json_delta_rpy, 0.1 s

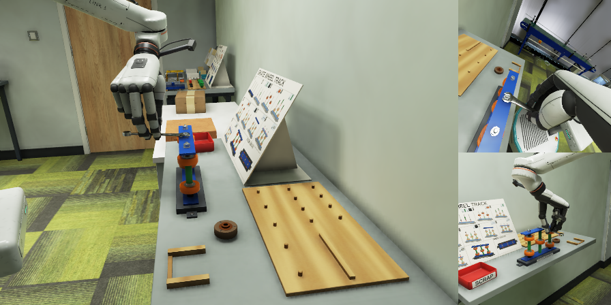R 507 -5 962, 0 -8 -100, -57 -82 7, 8, tips 22 48 177, 34 77 177, 9 78 177, -14 61 79, -31 59 72. Base. Camera 313 -785 1192, 43 83 -35, 88 -47 -2

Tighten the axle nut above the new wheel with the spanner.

{"arm": {"position": {"x": 2.6, "y": 3.4, "z": 0.2}, "rotation": {"roll": -0.1, "pitch": 0.0, "yaw": -3.7}, "grip": 0.00}}
